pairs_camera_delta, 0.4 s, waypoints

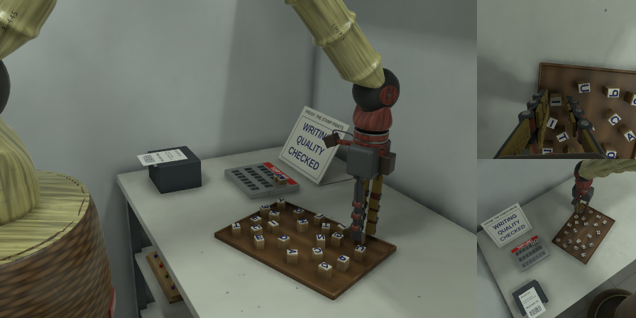R 245 135 974, 0 93 36, -60 29 -75, 28. Base. Camera 531, 0 -93 -37

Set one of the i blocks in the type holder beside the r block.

position x=+0 y=+5 z=+3 grip=-19 | base forward=+0 left=+0 turn_left=+0.0
